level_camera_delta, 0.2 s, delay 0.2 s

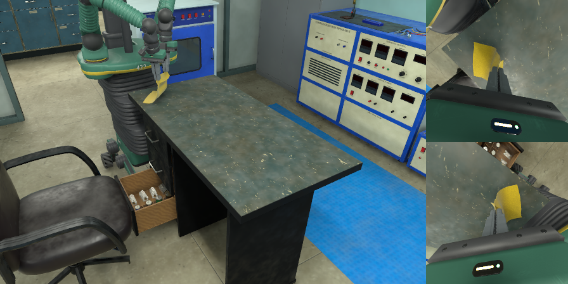R -277 623 1548, 3 98 18, -97 -1 24, 3. L -248 623 1659, -5 98 -17, 97 1 -25, 2. Base. Camera 1370, 0 55 84, 100 0 0

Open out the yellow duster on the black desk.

R561558485499500499497 L560559484499500499498 B500500500
